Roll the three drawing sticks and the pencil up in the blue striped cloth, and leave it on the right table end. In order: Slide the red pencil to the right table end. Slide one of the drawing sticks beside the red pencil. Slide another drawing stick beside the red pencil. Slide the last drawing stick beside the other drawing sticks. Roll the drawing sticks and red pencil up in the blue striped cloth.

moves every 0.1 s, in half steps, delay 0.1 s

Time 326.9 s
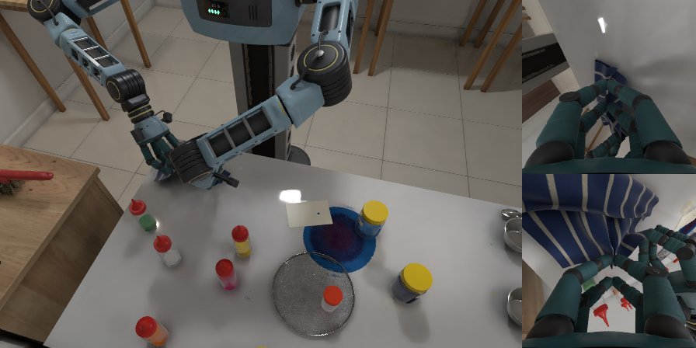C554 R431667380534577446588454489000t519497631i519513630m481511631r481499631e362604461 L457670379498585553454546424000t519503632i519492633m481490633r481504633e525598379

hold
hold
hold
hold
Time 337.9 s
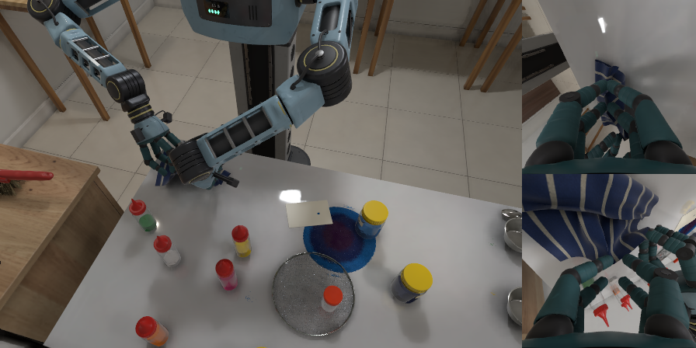C554 R431667380534577446588454489012t519498628i519526632m481523631r481490631e362604461 L457670379498585553454546424000t519503632i519492633m481490633r481504633e525598379

R496498502502486504500i500503500m500504500r500498500 L505496504492500502500
R492498502503476505500i500503500m500504500r500498500 L506494508487498505500
R487496502504466507500i500503500m500504500r500498500 L508490512483498506500
R486496503504460507500i500503500m500504500r500498500 L510488511478496509500
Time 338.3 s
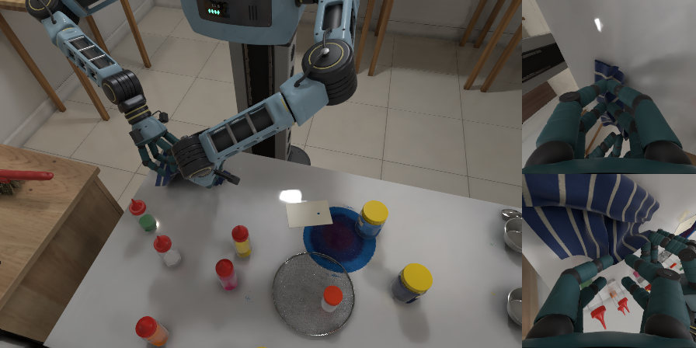C554 R430667381537579451590456496015t519498628i519529632m481527631r481488631e361602461 L457670380496587548453541422000t519503632i519492633m481490633r481504633e527596379

R484494504504456507500i500503500m500504500r500498500 L511486512476496510500
R483496502505454509500m500504500r500498500 L511488512476496510500
R483496502505454509500r500498500 L512488514476498510500
R485496501505452509500r500498500 L509488513476498510500
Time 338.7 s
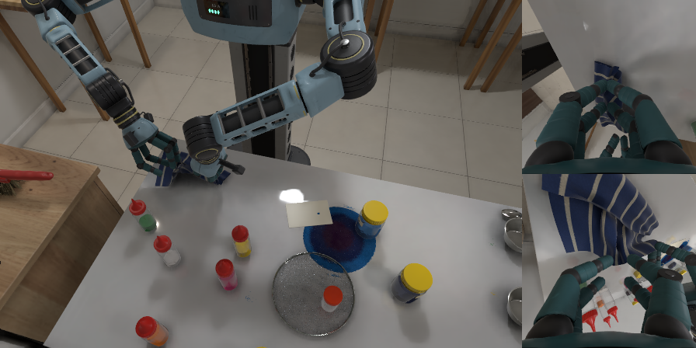C554 R427666381544582463590460518018t519498628i519532631m481531631r481486631e361599460 L459668381490593536453527416000t519503632i519492633m481490633r481504633e535592377

R487496502505452509500 L509490513477498512500
R491498500505454509500r500498500 L510490511477496512500
R496500500505454509500 L511490512476496510500
R502504499505454509500r500498500 L510490511478496509500
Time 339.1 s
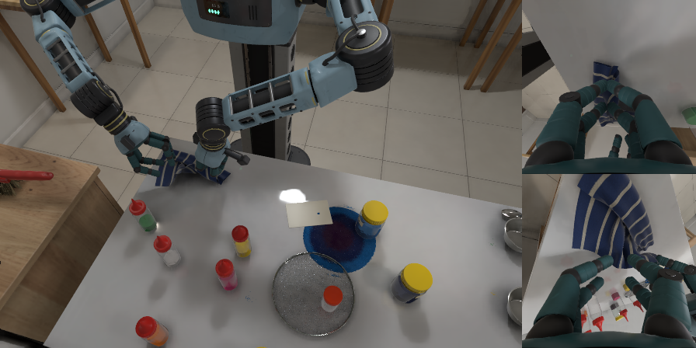C554 R425666380548585478584463541018t519498628i519532631m481532631r481484631e362599456 L460667382483596522454512412000t519503632i519492633m481490633r481504633e542588377

R507506496506452508500r500498500 L507490510481498507500
R511508495506454508500r500498500e528500445
R512508494505454509500r500498500 L502496504495500503500
R512508494505454509500r500497500 L501498502
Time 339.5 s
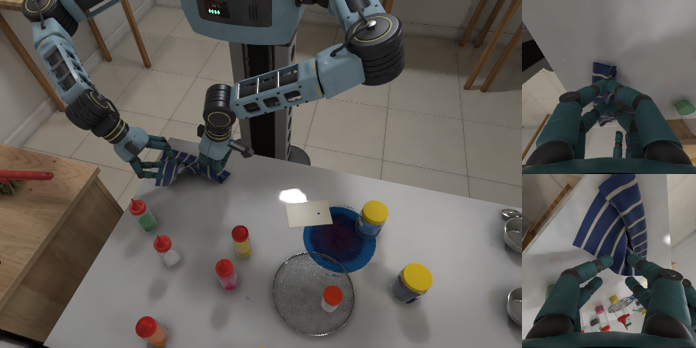C554 R426667379548587494571465561018t519498628i519532631m481532631r481482631e366600449 L461666383479597512454501411000t519503632i519492633m481490633r481504633e545585377

R512506494505454509500
R512506494503454510500r500497500
R513508495503454510500r500497500
R515510494505454509500r500497500
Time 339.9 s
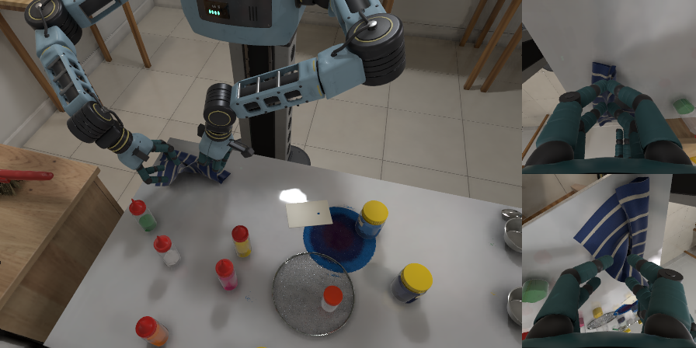C554 R428669378543590509554466577018t519498628i519532631m481532631r481479631e371600440 L461666383479597512454501411000t519503632i519492633m481490633r481504633e546585377

R515510494505454511500r500497500
R515510494505454511500r500497500
R513510495503454510500r500497500
R512508494502460508500r500497500
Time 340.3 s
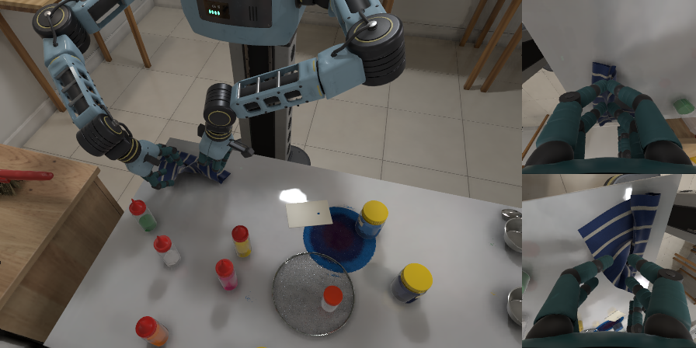C554 R430671376533591524530466589018t519498628i519532631m481532631r481475632e381601430 L461666383479597512454501411000t519503632i519492633m481490633r481504633e545585377

R510506497502466508500r500497500
R506502499503478505500r500497500
R504500500502488504500r500497500
R503500501r500497500
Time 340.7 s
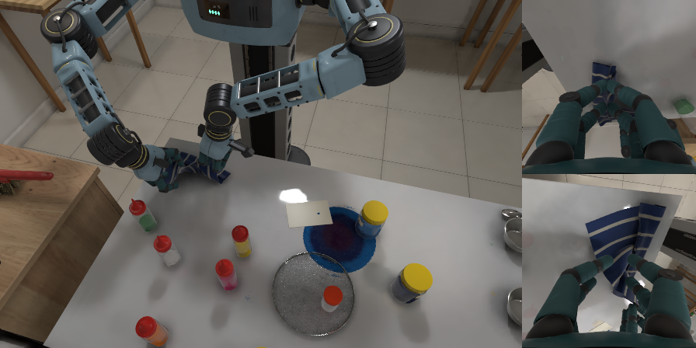C554 R431672376526592530517465592018t519498628i519532631m481532631r481473632e385601426 L461666383479597512454501411000t519503632i519492633m481490633r481504633e545585377

Rr500497500
Rr500497500
Rr500497500
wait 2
R499498503
L499500503
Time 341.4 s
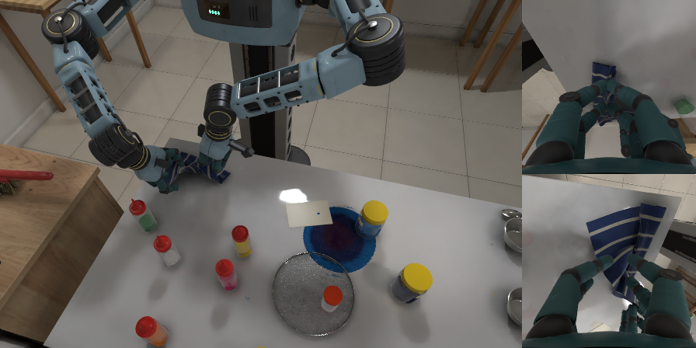C554 R431672375525592530517465592018t519498628i519532631m481532631r481468631e386601426 L461666383479597512454501411000t519503632i519492633m481490633r481504633e546585377

R498498501
hold
hold
hold
L501498502
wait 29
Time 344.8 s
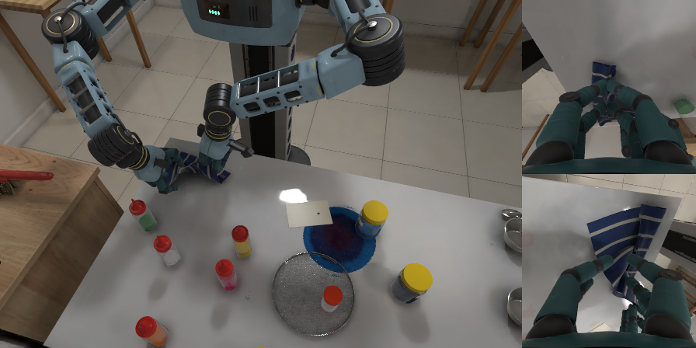C554 R431672375525592530517465592018t519498628i519532631m481532631r481468631e386601426 L460666383479597512454501411000t519503632i519492633m481490633r481504633e545585377

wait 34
R505502504
R507506505498498501500
R512510510
R514512515501496502500
R516514519501496502500
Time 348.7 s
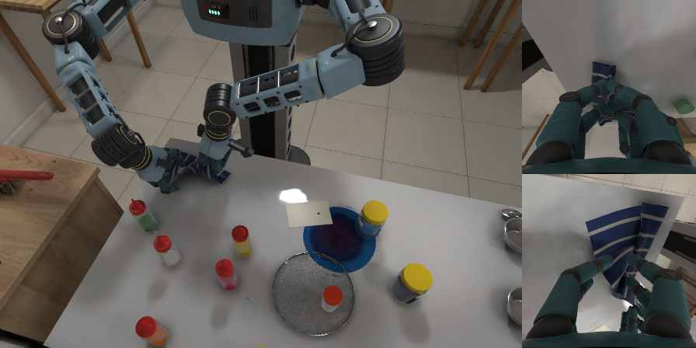C554 R433673376525592530516466593018t519498628i519532631m481532631r481468631e386601426 L460666383479597512454501411000t519503632i519492633m481490633r481504633e545585377

R517512520501496502500
R516510523501496502500
R514506527
R510502529502498499500
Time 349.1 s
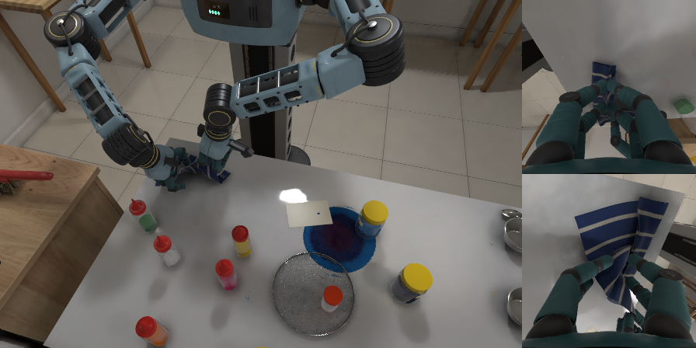C554 R435675379523592531514465593018t519498628i519532631m481532631r481468631e387602426 L460666383479597512454501411000t519503632i519492633m481490633r481504633e545585377

R508498529504498498500
R506496529
R506494529504498500500
R504494525
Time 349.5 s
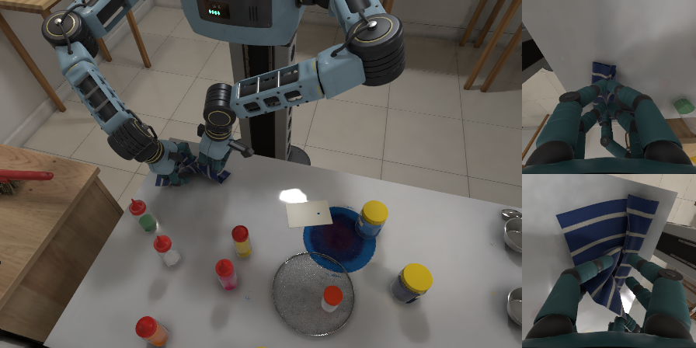C554 R437675384523592533513464592018t519498628i519532631m481532631r481468631e385602427 L460666383479597512454501411000t519503632i519492633m481490633r481504633e545585377

R501496520
R499498512502500499500
hold
hold
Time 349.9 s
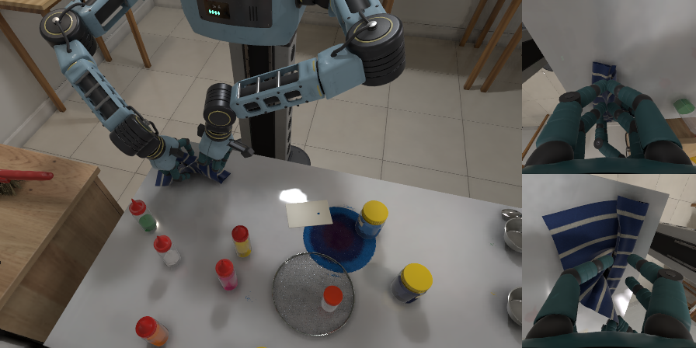C554 R437675387523591534513463592018t519498628i519532631m481532631r481468631e383602428 L460666383479597512454501411000t519503632i519492633m481490633r481504633e545585377

hold
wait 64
R497496504500502500500
R492494506 L502500499502500499500
R487490509500504500500 L504500498503500496500
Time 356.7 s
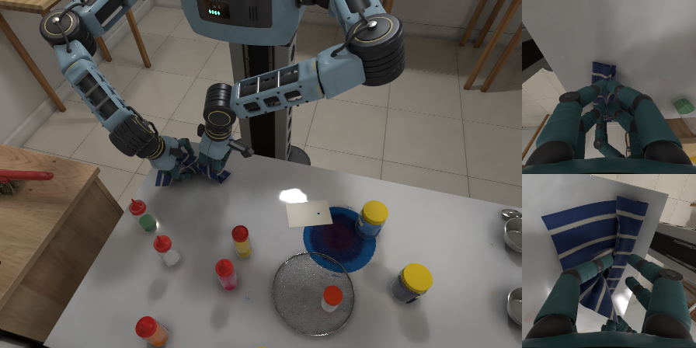C554 R437675387523591534513462592018t519498628i519532631m481532631r481468631e383602428 L460666383479597512454501411000t519503632i519492633m481490633r481504633e545585377

R480488510500504500500 L504500495503500496500
R476488510500506500500 L504500495504500494500
R474488511500506500500 L503500496504500494500
R472490512500506500500 L504502498504500494500
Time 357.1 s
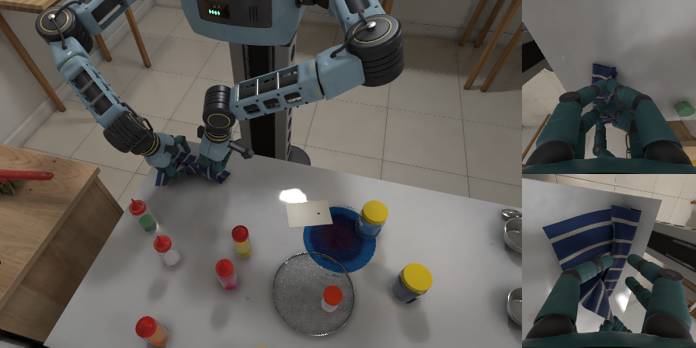C554 R434673388524591533515462591018t519498628i519532631m481532631r481468631e380601431 L461666382481597513454503411000t519503632i519492633m481490633r481504633e545585377

R471492513500506500500 L504502498504500495500
R472494512500506500500 L505502497504500495500
R472496512501506502500 L504502495504500495500
R474496511501506502500 L504502495504500495500
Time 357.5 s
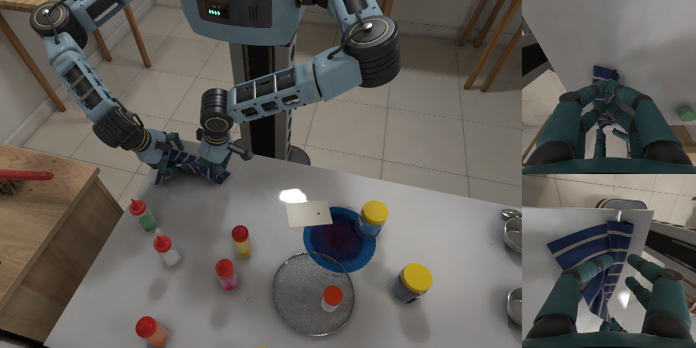C554 R429672390526591532518463591018t519498628i519532631m481532631r481468631e376600434 L462667382484597516454507411000t519503632i519492633m481490633r481504633e544585377

R474496511 L504500495504500495500
R475496513500504500500 L504500495504500494500
R473498514500504500500 L504502495504500494500
R473498514500504500500 L503502496
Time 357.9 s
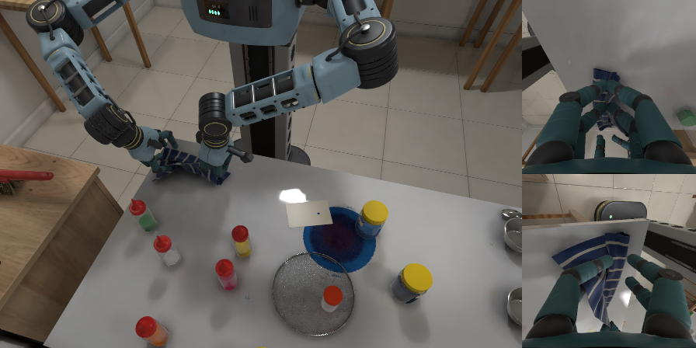C554 R424671391526591532521462590018t519498628i519532631m481532631r481468631e373599437 L462667381487597519455511412000t519503632i519492633m481490633r481504633e543586377

R472500512500504500500 L504502495503500496500
R478498509 L505500497503500496500
R482498509500502500500 L504500498503500496500
hold
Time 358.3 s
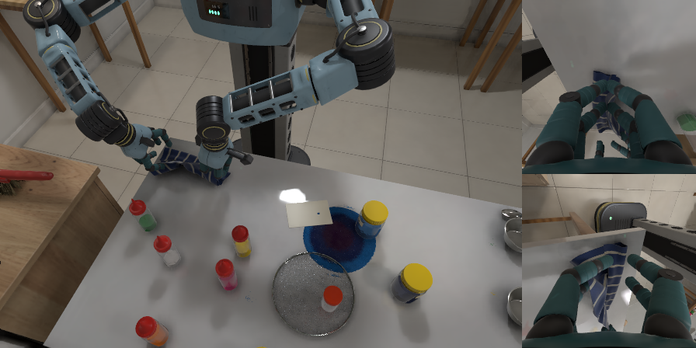C554 R420671393527591531523463590018t519498628i519532631m481532631r481468631e371599441 L463667380490597520455514412000t519503632i519492633m481490633r481504633e541586377

hold
hold
hold
hold
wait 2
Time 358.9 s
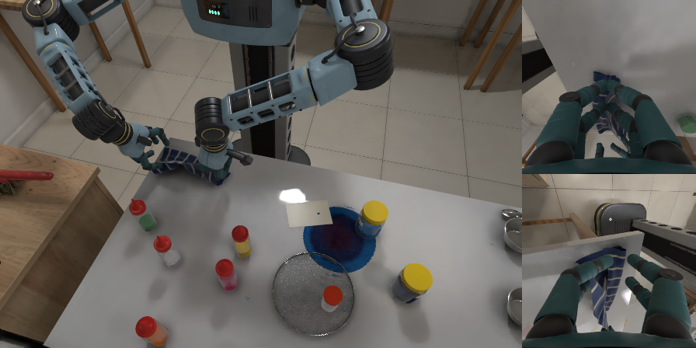C554 R418671394527591531524463590018t519498628i519532631m481532631r481468631e370599442 L463668380491597521455515412000t519503632i519492633m481490633r481504633e541586377

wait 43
R500500500t500499503i500494500m500495500r500506500
R502502499
R503504496m500495500
R505506493t500503501i500494500m500495500r500506500
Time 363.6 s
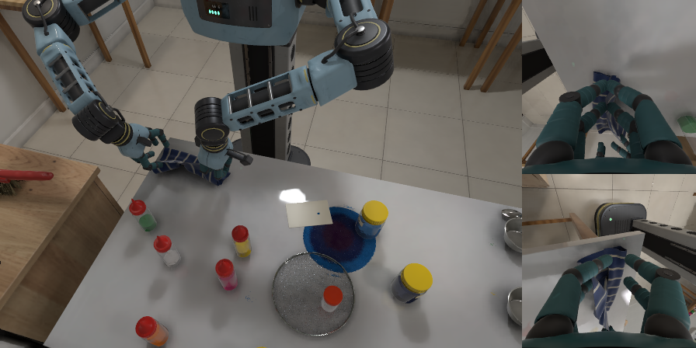C554 R418671394527591531524462590015t519497631i519528632m481529631r481472632e370599442 L463668380491597521455515412000t519503632i519492633m481490633r481504633e541586377

R504506491i500494499m500495500r500506499
R503506489i500494500m500495500r500506500
R505508488i500494500m500495500r500506500
R506508490i500495500m500495500r500505500
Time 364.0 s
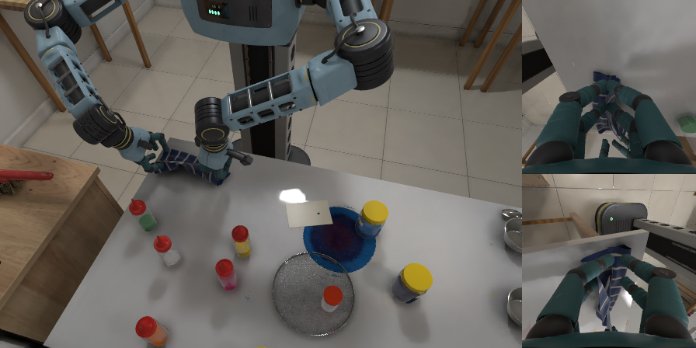C554 R419673392527591531524462590006t519500631i519522631m481524631r481478631e371599440 L463668380491597521455515412000t519503632i519492633m481490633r481504633e541586377

R507506492i500494500m500495500r500506500
R504504495i500494500m500495500r500506500
R504502498500500500500i500495500m500495500r500505500
Ri500494500m500495500r500506500
